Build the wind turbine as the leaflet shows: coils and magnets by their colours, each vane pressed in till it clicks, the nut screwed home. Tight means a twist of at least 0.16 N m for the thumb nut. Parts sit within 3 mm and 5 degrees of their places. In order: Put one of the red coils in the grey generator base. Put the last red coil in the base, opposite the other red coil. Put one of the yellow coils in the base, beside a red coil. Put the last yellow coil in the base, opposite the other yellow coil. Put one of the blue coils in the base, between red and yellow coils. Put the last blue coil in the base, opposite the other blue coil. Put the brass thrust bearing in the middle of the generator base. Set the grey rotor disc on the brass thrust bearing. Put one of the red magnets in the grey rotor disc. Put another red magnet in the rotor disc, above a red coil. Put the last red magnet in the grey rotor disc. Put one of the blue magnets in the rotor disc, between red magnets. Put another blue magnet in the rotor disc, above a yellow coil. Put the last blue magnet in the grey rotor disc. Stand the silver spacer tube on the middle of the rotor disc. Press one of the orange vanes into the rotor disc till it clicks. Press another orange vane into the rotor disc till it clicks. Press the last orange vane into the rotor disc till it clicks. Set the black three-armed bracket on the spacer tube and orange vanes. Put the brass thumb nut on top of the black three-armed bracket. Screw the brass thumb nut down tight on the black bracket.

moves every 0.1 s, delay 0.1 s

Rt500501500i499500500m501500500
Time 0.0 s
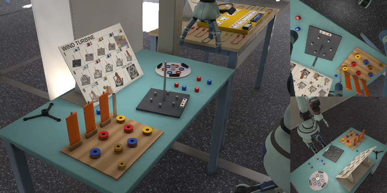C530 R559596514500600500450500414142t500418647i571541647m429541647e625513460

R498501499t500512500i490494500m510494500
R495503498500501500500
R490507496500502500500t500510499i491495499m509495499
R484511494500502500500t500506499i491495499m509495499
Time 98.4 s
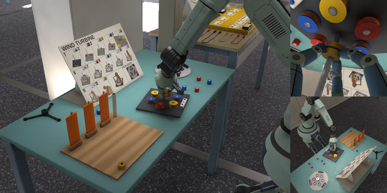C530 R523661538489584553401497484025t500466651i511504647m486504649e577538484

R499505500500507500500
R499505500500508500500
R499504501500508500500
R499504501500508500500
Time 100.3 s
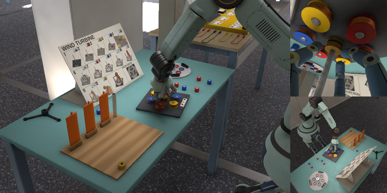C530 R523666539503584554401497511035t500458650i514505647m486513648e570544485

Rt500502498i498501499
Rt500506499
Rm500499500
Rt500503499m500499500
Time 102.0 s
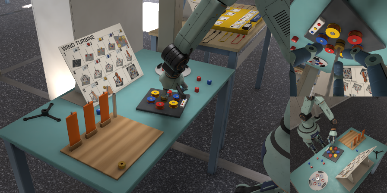C530 R532652520497584555400493506033t500460646i514508647m485509647e582530474

R534493515499498508500
R528496526498501508500
R523499532498503509500
R521499535498505509500
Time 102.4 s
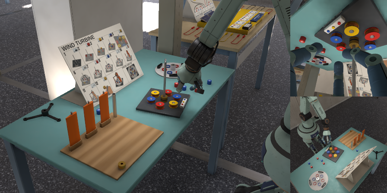C530 R545649527485583553402480504033t500460646i514508647m485509647e595523475

R521499535497505508500
R519499536496505507500
R517499537496505507500
R513499539496504506500
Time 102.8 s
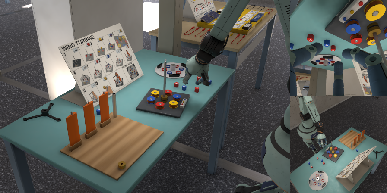C530 R554649543478584550406468512033t500460646i514508647m485509647e600522480

R510499540496503505500
R505500541496502504500
R501500541496501503500
R496501540496500502500
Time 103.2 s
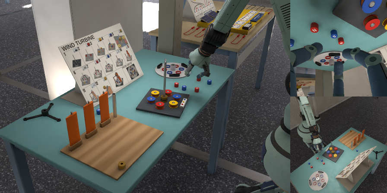C530 R557649560474586545409463518033t500460646i514508647m485509647e602524488

R492502540496499501500
R489502540497498499500
R488502540498497497500
R488503539498497496500
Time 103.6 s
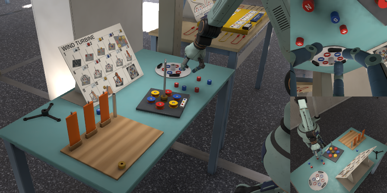C530 R554650578473588539409464518033t500460646i514508647m485509647e599530499

R488503538499497494500
R488503539501498493500
R489503539502499492500
R488504539503500491500
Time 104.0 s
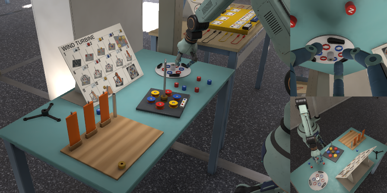C530 R549651595480591537405473515033t500460646i514508647m485509647e595540509

R488504539505500490500
R488505537507501489500
R487508536508503488500
R488514534510504487500
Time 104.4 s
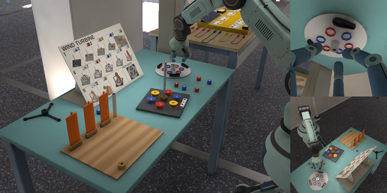C530 R544653612496590544402488515033t500460646i514508647m485509647e588553518

R489518532510504488500
R491518526507502493500
R494515521
R496510514
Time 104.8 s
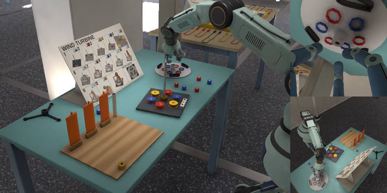C530 R541660625510584553402500519033t500460646i514508647m485509647e580573525

R497506508
R498503504
hold
hold
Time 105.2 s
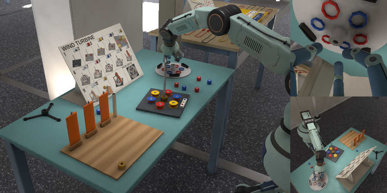C530 R540662628510584553402500519033t500460646i514508647m485509647e580580528

hold
R500502500
R500504500
R500505500
R500505500
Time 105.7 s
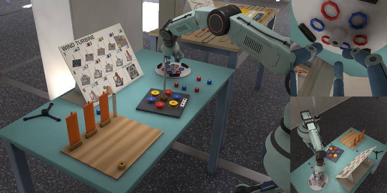C530 R540663628510584553402500519033t500460646i514508647m485509647e580580528

R500506500
R500506500
R500506500
R500506500
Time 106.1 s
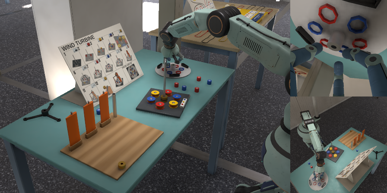C530 R540666628510584553402499519033t500460646i514508647m485509647e579582528

R500506500
R500505500
R500505500
R500505500
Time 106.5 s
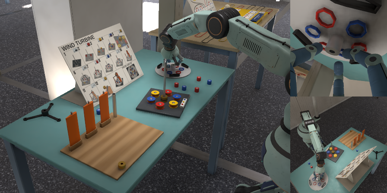C530 R540668628510584553402499519033t500460646i514508647m485509647e579583528

R499506500
R499506500
R500506500
R500504500
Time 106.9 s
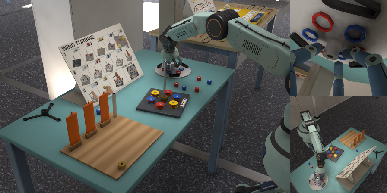C530 R539671628510584553402500519033t500460646i514508647m485509647e579585529

hold
hold
Rt500504500i497498500m503498500
Rt500514503i490494498m511494498
Rt500510504m511494497
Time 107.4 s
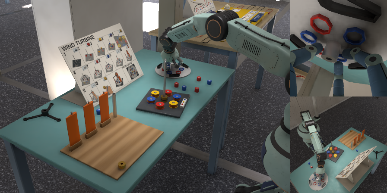C530 R539672628510584553402499519031t500461646i513508647m485508647e579585529

Rt500510504i493496498
Rt500511503i491494496m509494496
Rt500512502i488492493m513491493
Rt500517499i485489490m514489492
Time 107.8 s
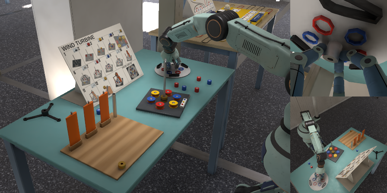C530 R540671628510584553402500519019t500468653i508505647m491506647e579585529

Ri484488488m515488489
Ri485487488m514486488
Rm513484488
hold
Ri497498498m503495497
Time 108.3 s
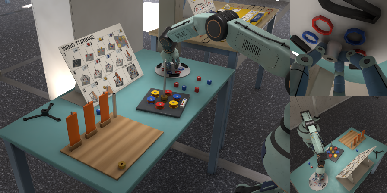C530 R539671628510584553402500519016t500467656i506504646m494505646e579586529

Ri496497497m505493495
R500497501i495496496m507491493
R500491501i492493493m508487491
R500482501i490490492m510483490
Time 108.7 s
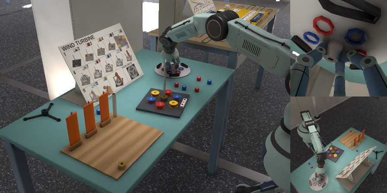C530 R540671628510584553402500519017t500469655i507506647m494507646e579585529

R500477500i487487490m511481488
R500479500
R500486499
R499492500
